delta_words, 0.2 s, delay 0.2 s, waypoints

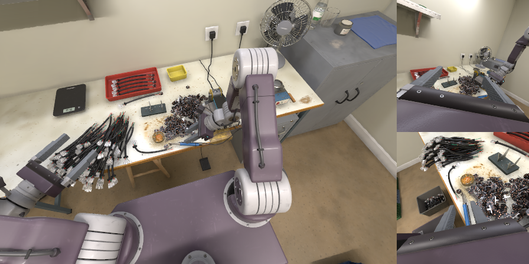R -49 721 414, -67 74 1, 2 1 100, 42. L -377 501 251, 46 7 88, 89 3 -46, 110. Camera 1571, 0 86 52, 100 0 0

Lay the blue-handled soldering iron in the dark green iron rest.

R left 15 down 29 away 1 cw 1 tipright 1 close 3 L right 1 tipaway 0
